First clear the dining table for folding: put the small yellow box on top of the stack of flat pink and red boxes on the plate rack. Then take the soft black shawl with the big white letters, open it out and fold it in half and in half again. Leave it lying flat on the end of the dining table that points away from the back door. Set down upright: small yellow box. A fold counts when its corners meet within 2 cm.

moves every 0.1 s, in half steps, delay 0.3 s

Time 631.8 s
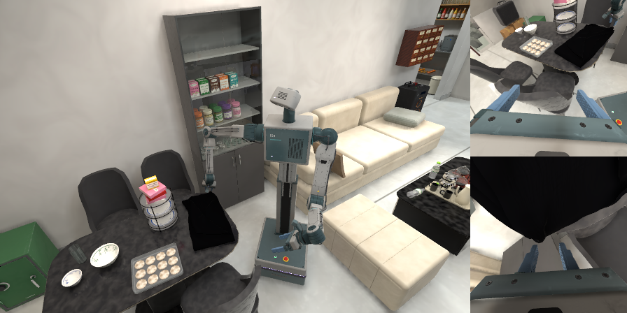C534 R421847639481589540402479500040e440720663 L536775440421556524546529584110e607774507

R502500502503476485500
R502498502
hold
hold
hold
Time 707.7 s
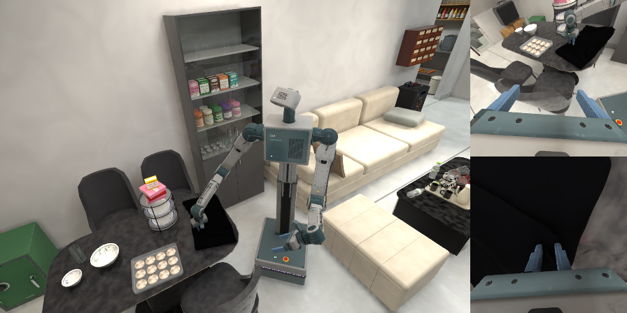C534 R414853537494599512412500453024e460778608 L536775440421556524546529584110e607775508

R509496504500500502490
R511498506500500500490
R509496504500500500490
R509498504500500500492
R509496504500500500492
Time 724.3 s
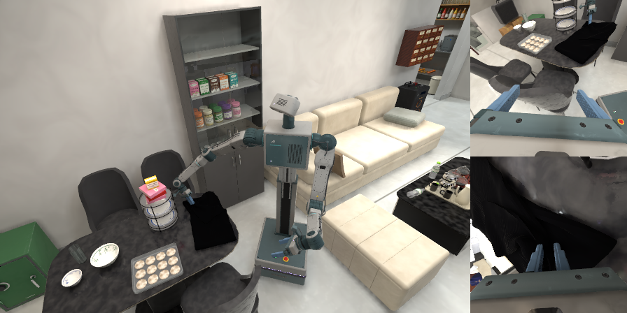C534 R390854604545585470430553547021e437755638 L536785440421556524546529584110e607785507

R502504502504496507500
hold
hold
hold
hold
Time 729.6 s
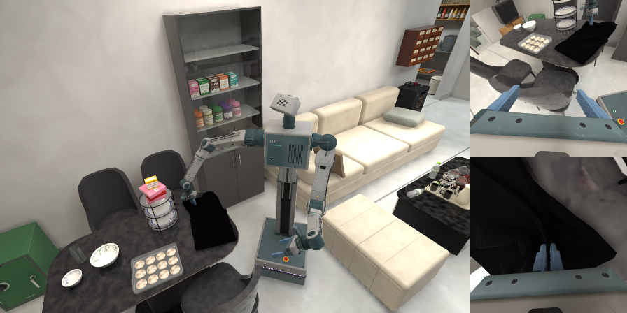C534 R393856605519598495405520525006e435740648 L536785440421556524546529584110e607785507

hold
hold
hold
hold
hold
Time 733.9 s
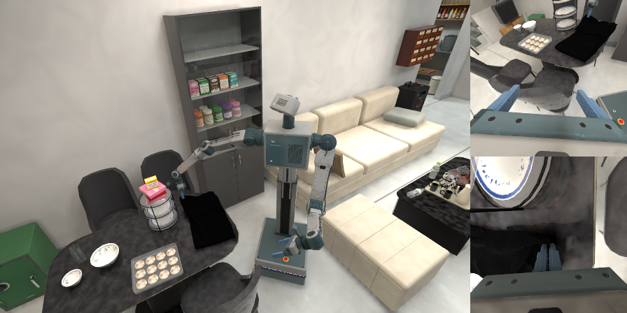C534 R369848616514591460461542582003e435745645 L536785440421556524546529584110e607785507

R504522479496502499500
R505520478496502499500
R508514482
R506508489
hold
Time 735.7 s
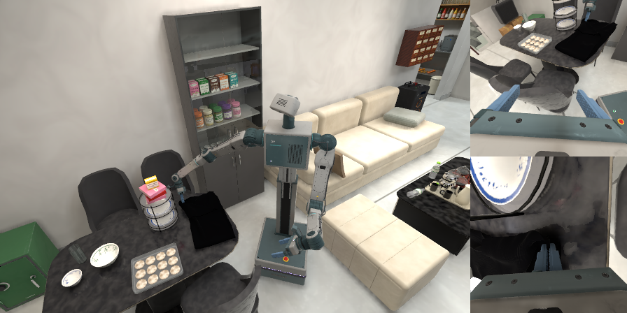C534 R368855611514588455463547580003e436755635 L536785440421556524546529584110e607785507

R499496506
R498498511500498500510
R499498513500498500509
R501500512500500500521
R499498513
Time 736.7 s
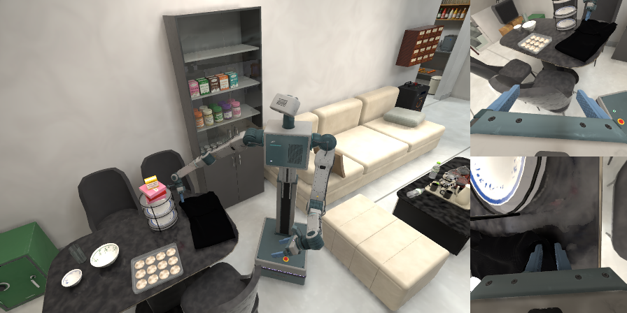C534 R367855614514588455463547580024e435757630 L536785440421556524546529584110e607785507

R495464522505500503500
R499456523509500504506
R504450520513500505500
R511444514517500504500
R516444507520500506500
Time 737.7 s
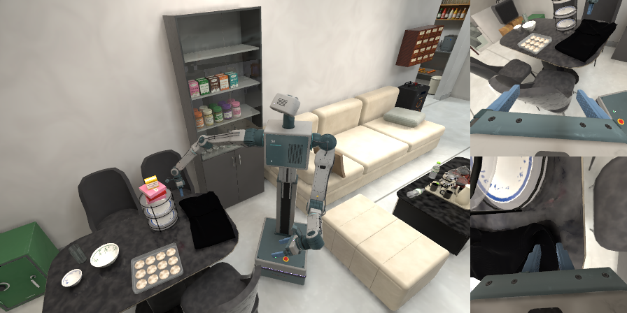C534 R367842619510594468461533586030e431733647 L536785440421556524546529584110e607784507

hold
hold
hold
R504494501
R504486501e500494500 L502486502e498488498
R502468502e500478500 L502470502e498472498
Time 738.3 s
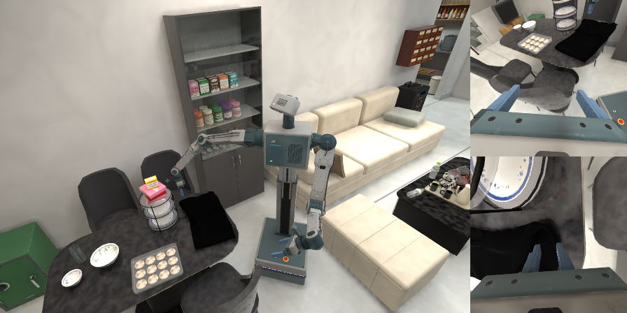C534 R368841619510594469461533586030e430730647 L536785440421556524546529584110e607785507

R502452502e500460498 L502452502e498456498
R505444503e500452498 L502446502e498450498
R505450503e502460500 L505452503e498452500
R504464501e504478499 L504468501e498466500
L502486502
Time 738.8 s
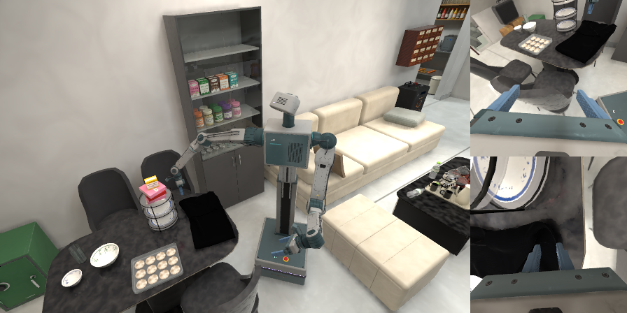C534 R367837619510594469461533586030e430725647 L536781440421556524546529584110e607781507

hold
hold
L502496502
hold
hold
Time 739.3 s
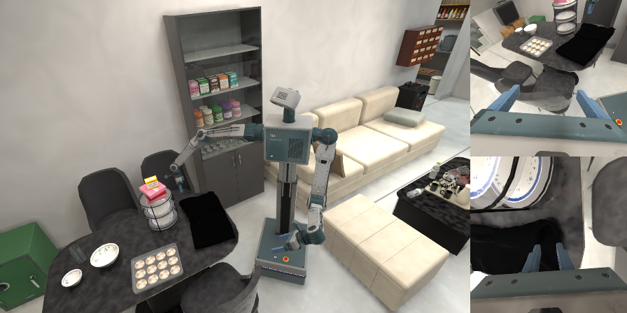C534 R368831619510594469461533586030e430720647 L536775440421556524546529584110e607774507

R516498509510500498500
R531504518521500493500
R544508525533500491500
R551508528537500492500
R558508530539500493500
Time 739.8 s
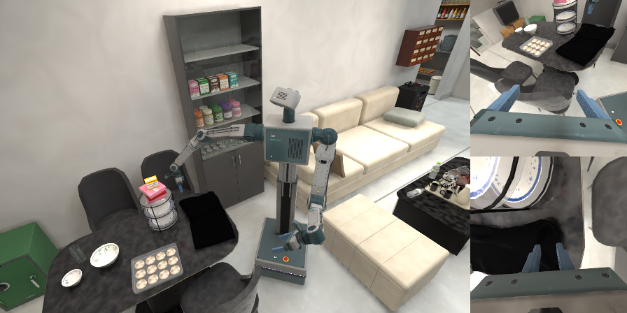C534 R368831620510595470461532587030e430719647 L536775440421556524546529584110e607775507

R560508532539500493500
R563510533540498495500
R563510533538498498500
R563510535539496502500
R563510537538496506500
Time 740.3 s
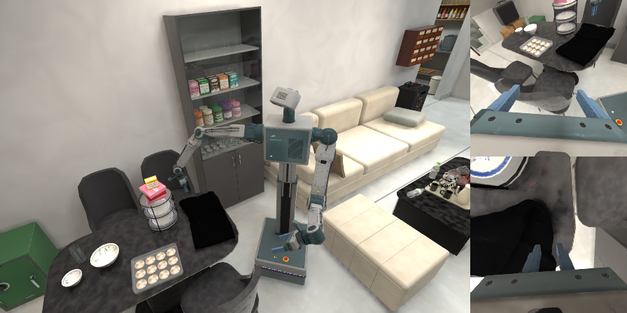C534 R378834625516599496463510592030e427711645 L536775440421556524546529584110e607775507

R566512539539494510500
R569516544538492512500
R571518546534490517500
R572520548529490520500
R571520544524490525500
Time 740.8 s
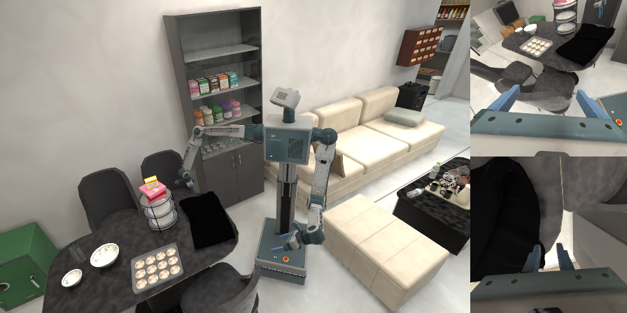C534 R392838633513596525460482590030e426708644 L536775440421556524546529584110e607775507

R568518538519490529500
R550512524512490526500
hold
hold
R502498502
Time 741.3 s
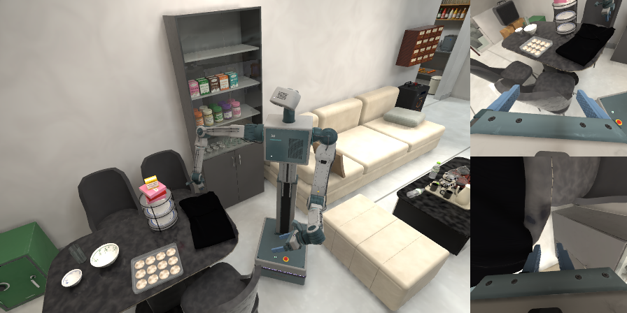C534 R407843642496589546459457581030e432713653 L536775440421556524546529584110e607775507

hold
R502498502
R512496481497502505500
R529492453492506512500
R541492427487510517500
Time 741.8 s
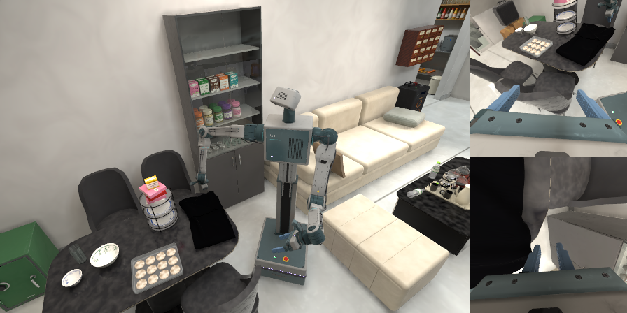C534 R410844644489587547460452578030e434715656 L536775440421556524546529584110e607775507

R545492416487510517500
R543492415487510517500
R538492414489510515500
R529494434490508512500
hold
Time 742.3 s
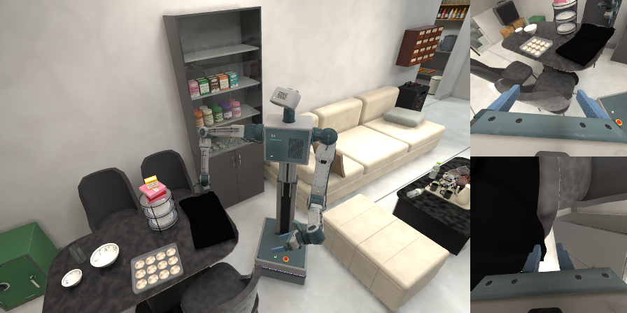C534 R415843633484589543468454583030e435717656 L536775440421556524546529584110e607775507

hold
hold
hold
hold
hold
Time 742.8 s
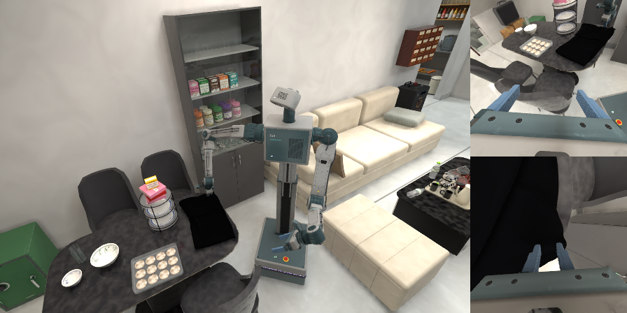C534 R421843621479590539475457587030e439724659 L536775440421556524546529584110e607775507

R502498502
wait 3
R484492473500506500510
R469488441502510500500
R457482417502514498500
R456480411503514497500
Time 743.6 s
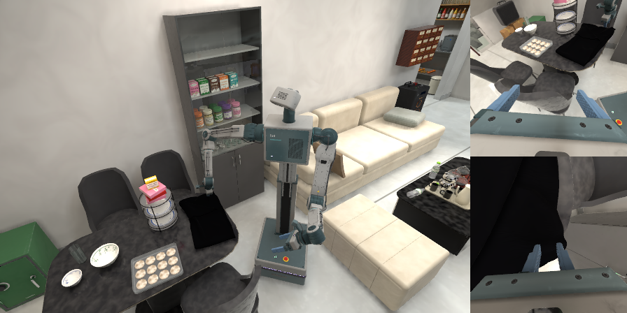C534 R421843621479590539475457587030e439725659 L536775440421556524546529584110e607775507

R456478413501514496500
R458478413501514496500
R454480414499516496500
R452482414497516497500
R449488415498518498500
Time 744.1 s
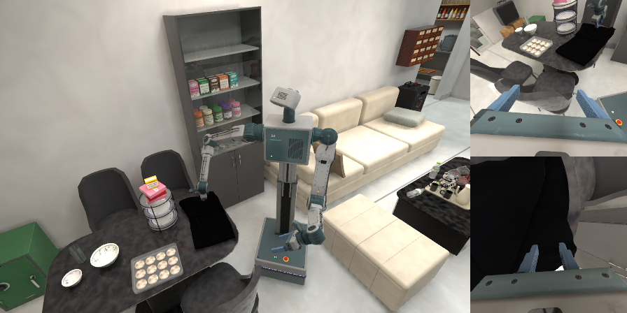C534 R412840605485589542483456588040e440736652 L536775440421556524546529584110e607775507

R447492417498518498500
R449500417500520498500
R452504414500520498500
R462508410502520498500
R472508412501518496500
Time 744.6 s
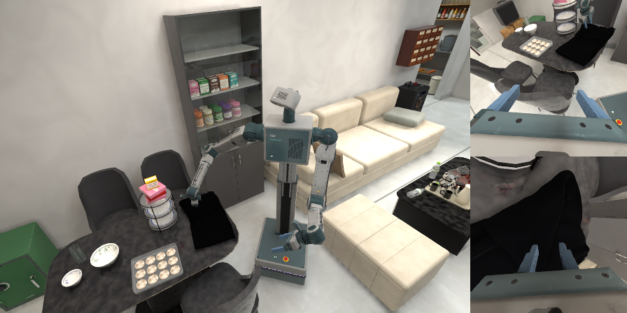C534 R401837586493590543493457590040e442751638 L536775440421556524546529584110e607775508

R486504437502512498500
R497500468
hold
hold
R501496504
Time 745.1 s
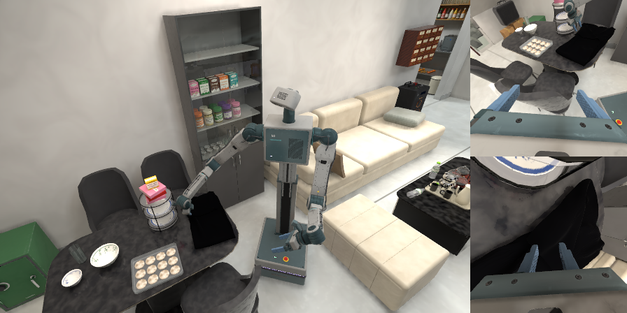C534 R393839568502590544504456590040e445765614 L536775440421556524546529584110e607775508

R502498500502498500490
R506500490508488500500
R512502479514476499500
R517502474518468500500
R515498474521466502500
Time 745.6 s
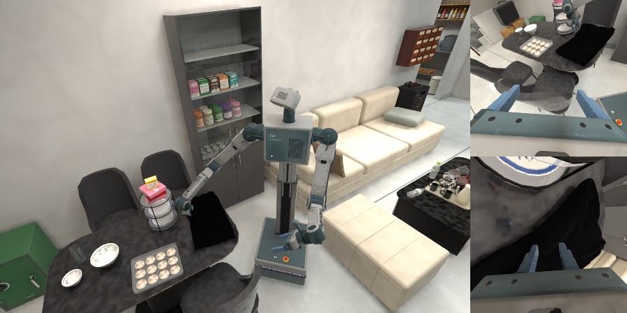C534 R393839567502590544505456590040e445765612 L536775440421556524546529584110e607775508

R511498477521466504500
R508498480522466505500
R502502483522464507500
R499504488520464508500
R495510495520466508500
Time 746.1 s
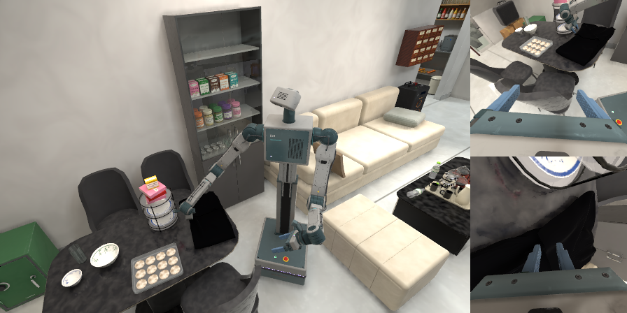C534 R395840562491583555486445582030e451772604 L536775440421556524546529584110e607775508

R490516502518468508500
R485524514513476505500
R482530522509484504500
R482532529
R484532528
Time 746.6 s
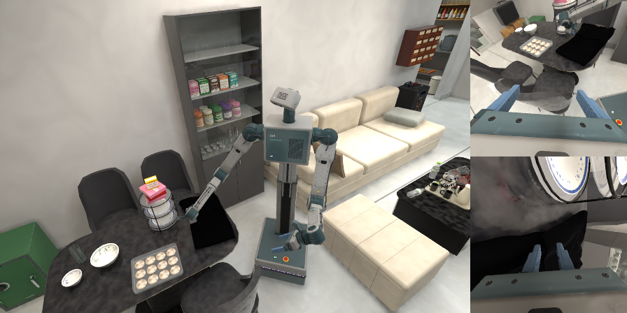C534 R394842559472573562470432567030e458778598 L536775440421556524546529584110e607775508

R484530530
R486528530498500500500
R493518522
hold
hold
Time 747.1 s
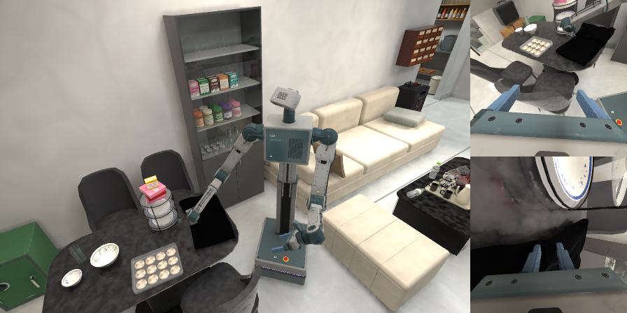C534 R390850564466570563466429562030e460778598 L536775440421556524546529584110e607775508

hold
R502498502500500500490
R505500503500500500490
R505500503500500500490
R507500503
R504500501500500500490
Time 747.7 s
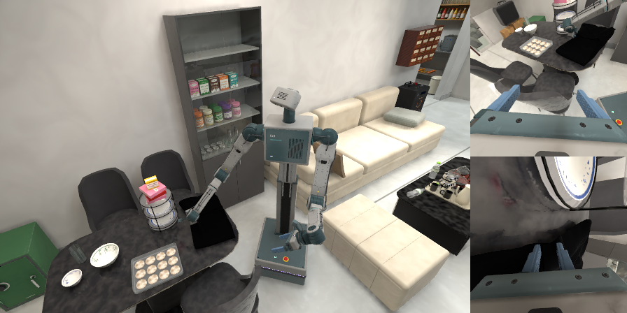C534 R389852567466571562466429562030e459778598 L536775440421556524546529584110e607775508

R504498501500500500490
R502498502500500500495
R502496502500500500495
R502496502500500500495
hold
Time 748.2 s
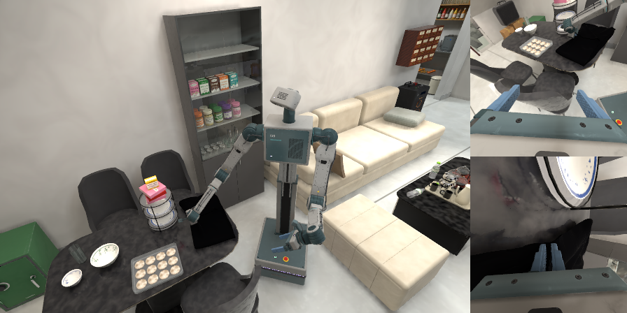C534 R389853567467571562466429562010e460778598 L536775440421556524546529584110e607775508

hold
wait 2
R507482503
R510468506
R515454513
R517452521
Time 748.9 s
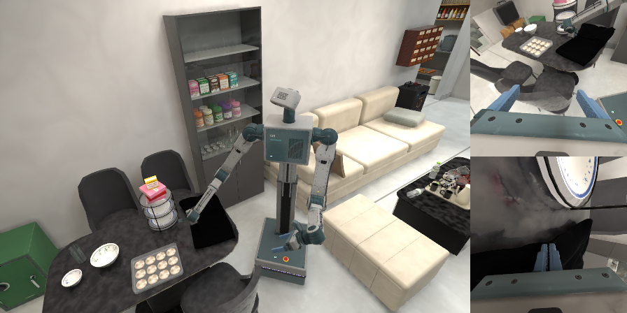C534 R389853567467571562466429562003e460778598 L536775440421556524546529584110e607775508

R514464517
hold
hold
hold
hold
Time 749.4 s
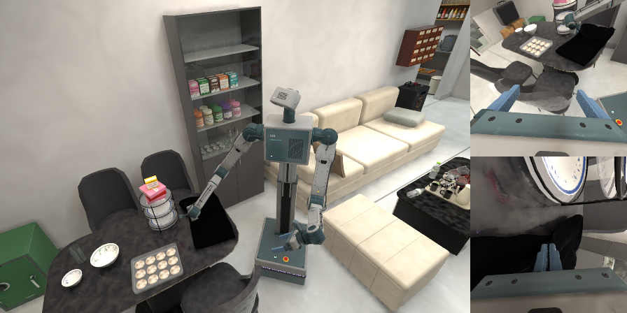C534 R392845570466571562466429562003e458777607 L536775440421556524546529584110e607775508

hold
R510480518490512502500
R517466533482522504500
R522452544477530505500
R525448548474528504500
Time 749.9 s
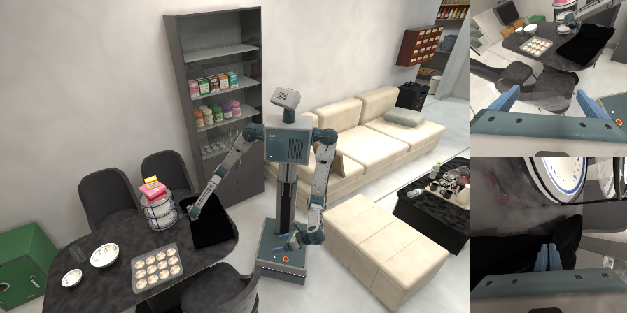C534 R392845570467571562466429562003e458777607 L536775440421556524546529584110e607775508

R519444549474524502500
R513444548471520500500
R504444546467514501500
R502446545466512501500
R509450543465516499500
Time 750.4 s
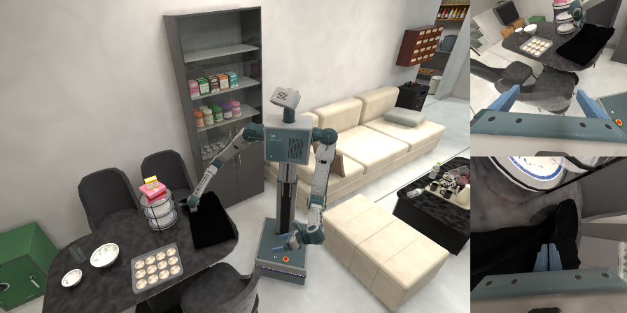C534 R396835579476580554481441579003e450767625 L536775440421556524546529584110e607775508

R522458542471522498500
R535470546481532498500
R542482550493538497500
R543490556504540499500
R540492561511540502500
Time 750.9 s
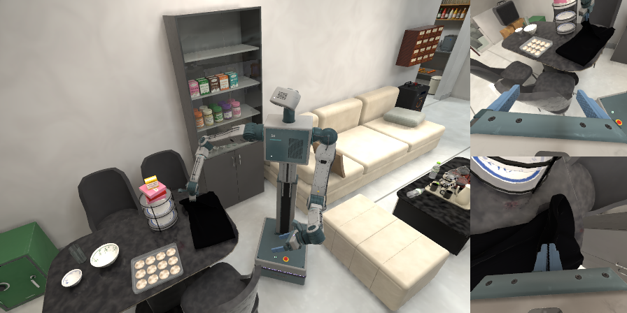C534 R397826589480591537492461592003e433733643 L536775440421556524546529584110e607775508

R537492566515540505500
R533492566518538506500
R533492568520536508500
R533492566520536508500
R533492568521536510500
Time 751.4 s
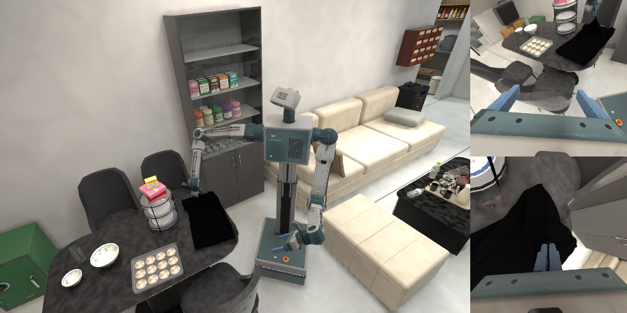C534 R405824601491589545520457588003e426714641 L536775440421556524546529584110e607775507

R534494570521534510500
R538500571519534510500
R538506571514534509500
R540516569508532508500
R539522567504530507500
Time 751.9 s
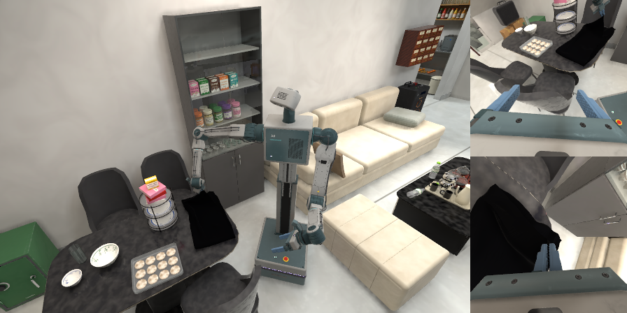C534 R412824615499581559544447572003e426712642 L536775440421556524546529584110e607775508

R540528563499528506500
R537528557497526507500
R527518539497518505500
R515508521
hold
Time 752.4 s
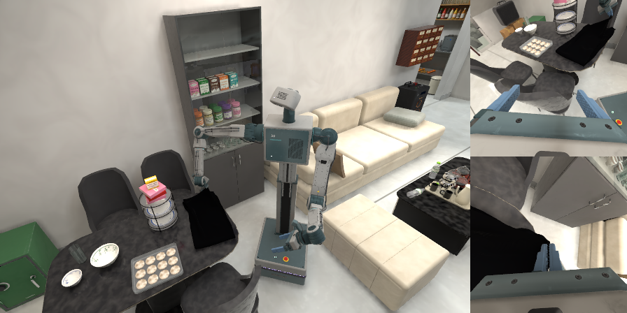C534 R420829630509578562563447557003e427710645 L536775440421556524546529584110e607775508

hold
hold
hold
R502496502
hold
hold
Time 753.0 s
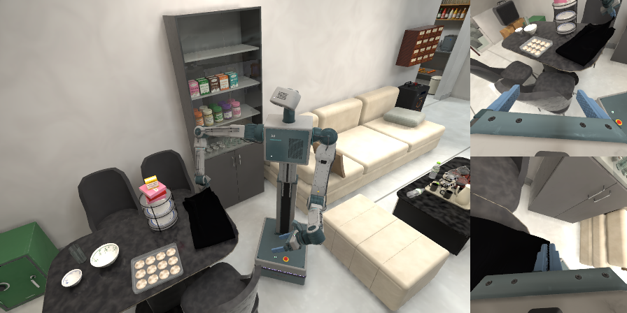C534 R422831633511579561567449554003e427710646 L536775440421556524546529584110e607775507

R508510507495508503500
R513526513487514507500
R517538521483518508500
R517540521482518510500
R514542519482518510500
R514542517482520510500
R513544513481520508500
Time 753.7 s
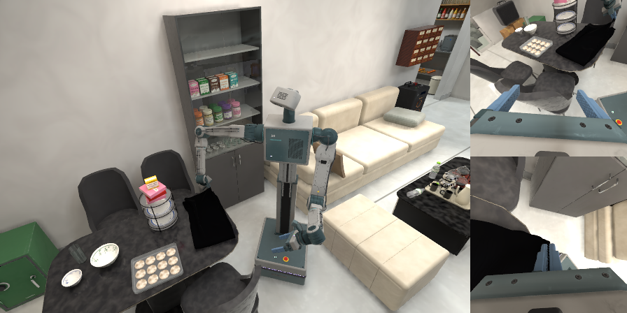C534 R424836635513583554572455552003e429711648 L536775440421556524546529584110e607775507

R511544512479520509500
R510544510478518511500
R508542508478518511500
R505528505484512510500
hold
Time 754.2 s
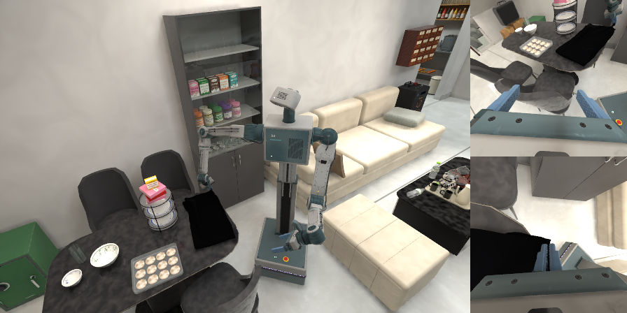C534 R427846639514591540582467546003e434716656 L536775440421556524546529584110e607775507

hold
R502498502
hold
hold
R502500502
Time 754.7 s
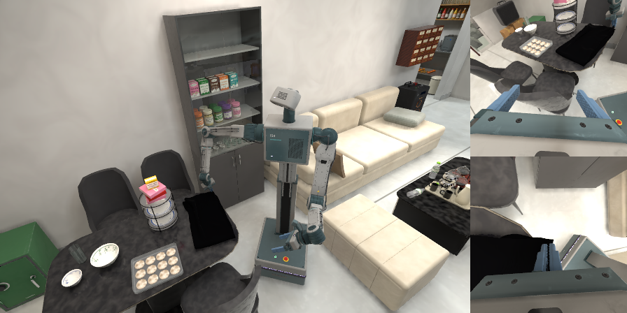C534 R427851639512594531587475543003e438719661 L536775440421556524546529584110e607775507

R502504502500500500511
R507504503
R509500504500500500529
R516494507
R521492510
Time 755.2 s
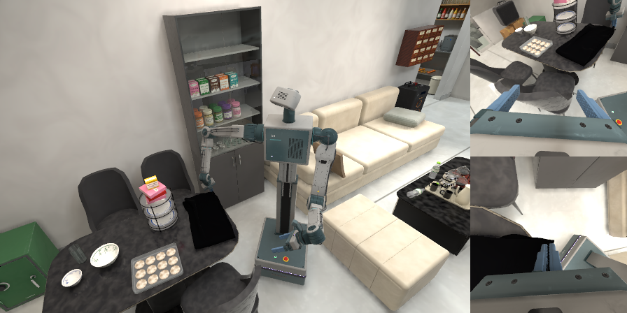C534 R427852640512594531587475543003e439719661 L536775440421556524546529584110e607775507

R519492510
hold
hold
hold
hold
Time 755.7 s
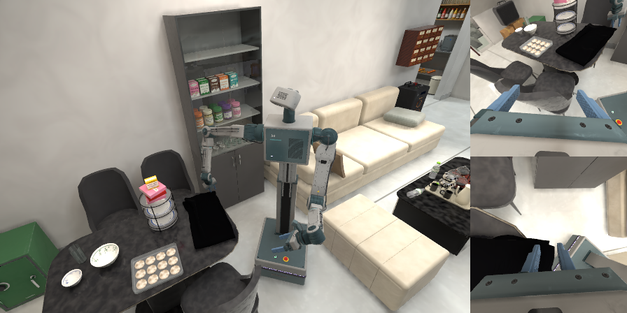C534 R430851641512594531587475543032e439719662 L536775440421556524546529584110e607775507

R498480502509494494500
R493466506520488487500
R485456507523480485500
R481460508521474483500
R475468509515466486500
R474478512510462488500
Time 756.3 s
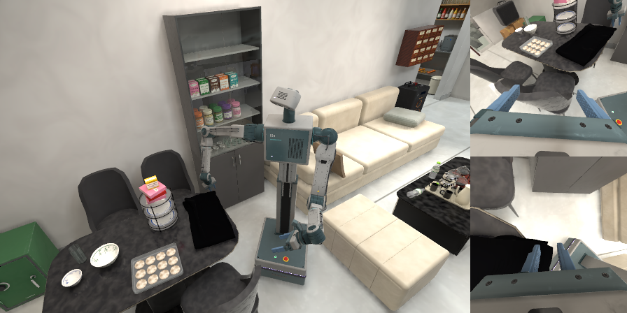C534 R430848642515592538583468545032e438717660 L536775440421556524546529584110e607775507

R470486513504462489500
R470490513500462490500
R472492510500462490500
R473494508498460490500
R473496506498460490500
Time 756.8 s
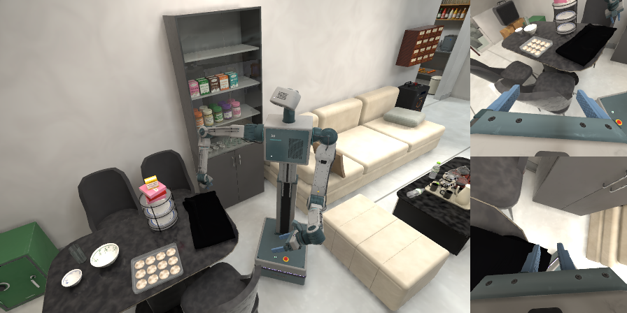C534 R423843644512586549566456561032e434715656 L536775440421556524546529584110e607775507

R475496506498462490500
R476498503498462490500
R478498503497462488500
R480500500495462487500
R480500500495462487500
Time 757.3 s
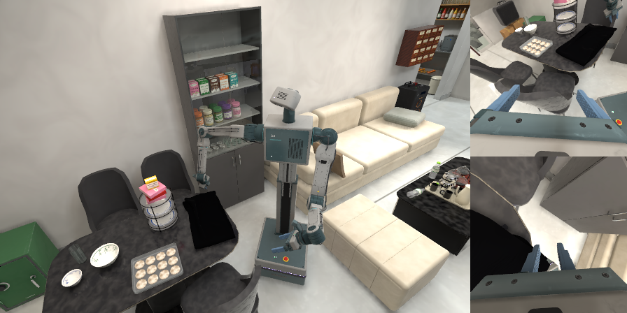C534 R417842645504586550541453578032e433714655 L536775440421556524546529584110e607775507

R481500498497462486500
R483500498497464488500
R489498498498476490500
hold
hold
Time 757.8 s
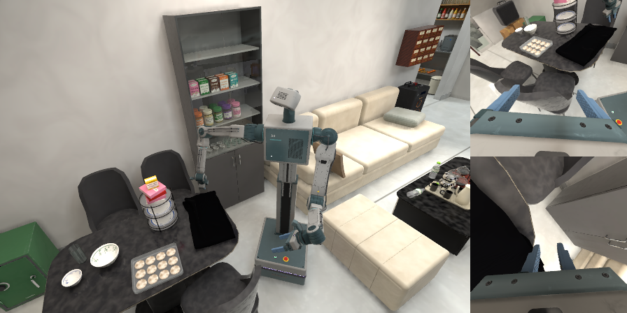C534 R412843645499587548512452587032e433714655 L536775440421556524546529584110e607775507

hold
R485492495496492491500
R467488489491484479500
R449484481486478472500
R443482476481478471500
R443480474478478472500
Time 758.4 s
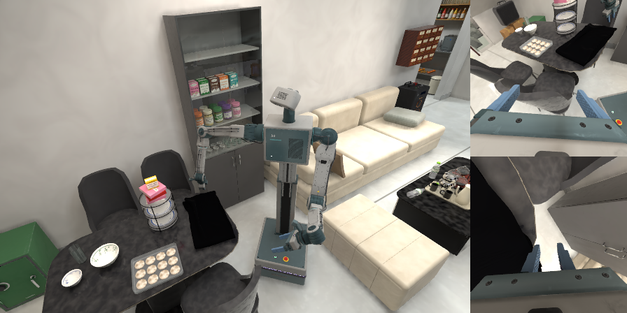C534 R411843644498588548504452588032e433714654 L536775440421556524546529584110e607775507

R443478474474480475500
R447478475470482476500
R449480474467484479500
R449482472464486483500
R446484471461488490500
